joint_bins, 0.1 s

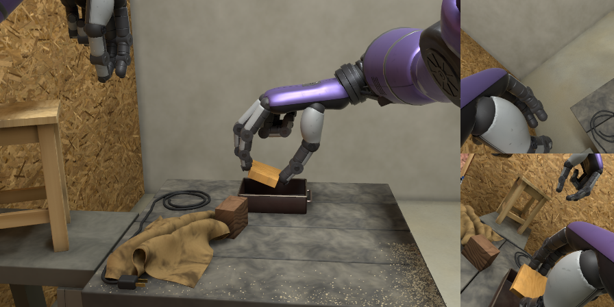R joints 56 14 -29 41 90 -82 -90, 880 -164 92, -2 38 -93, 0 93 38, 63, tips 27 36 218, 42 124 219, 11 125 219, -17 75 98, -39 73 89. L joints 46 6 -25 103 7 -103 26, 846 169 316, 0 0 -100, -100 0 0, 32, tips 26 -52 218, 42 -111 219, 11 -111 219, -17 -70 115, -37 -69 104. Torso joints 357. Camera -192 -238 438, 95 14 -28, 14 -99 -3

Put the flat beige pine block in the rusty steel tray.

129 126 128 122 128 129 123 73 128 128 128 128 128 128 128 128 128 128 128 128 128 128 128 128 128 128 128 128 128 128 48 128 128 128 128 128 128 128 128 128 128 128 128 128 128 128 128
